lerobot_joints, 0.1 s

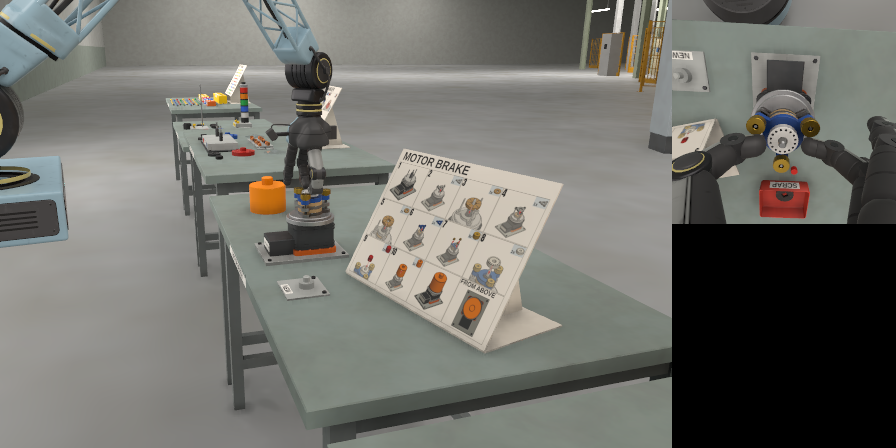R joints 1 39 23 102 -21 44 -50, 704 182 152, 0 0 -100, 13 99 0, 41, tips 0 -34 158, 30 112 167, 0 31 160, -30 111 167. Torso joints 530. Base. Camera 186 -1097 472, 40 87 -28, 91 -42 0
{"j1.pos": 1.1, "j2.pos": 38.7, "j3.pos": 22.9, "j4.pos": 101.9, "j5.pos": -20.6, "j6.pos": 43.6, "j7.pos": -50.2, "grip.pos": 27, "thumb_x.pos": 0.0, "thumb_y.pos": -33.6, "thumb_z.pos": 157.9, "index_x.pos": 30.3, "index_y.pos": 111.5, "index_z.pos": 167.2, "middle_x.pos": 0.0, "middle_y.pos": 31.1, "middle_z.pos": 160.2, "ring_x.pos": -30.3, "ring_y.pos": 110.8, "ring_z.pos": 167.3, "t1.pos": 530.0, "forward.pos": 0.0, "left.pos": 0.0, "turn_left.pos": 0.0}

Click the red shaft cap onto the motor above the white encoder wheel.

{"j1.pos": 1.2, "j2.pos": 38.6, "j3.pos": 22.9, "j4.pos": 101.8, "j5.pos": -20.6, "j6.pos": 43.8, "j7.pos": -50.3, "grip.pos": 27, "thumb_x.pos": 0.0, "thumb_y.pos": -31.5, "thumb_z.pos": 157.9, "index_x.pos": 30.3, "index_y.pos": 123.6, "index_z.pos": 157.6, "middle_x.pos": 0.0, "middle_y.pos": 30.2, "middle_z.pos": 160.2, "ring_x.pos": -30.3, "ring_y.pos": 123.4, "ring_z.pos": 158.2, "t1.pos": 530.1, "forward.pos": 0.1, "left.pos": 0.0, "turn_left.pos": 0.0}
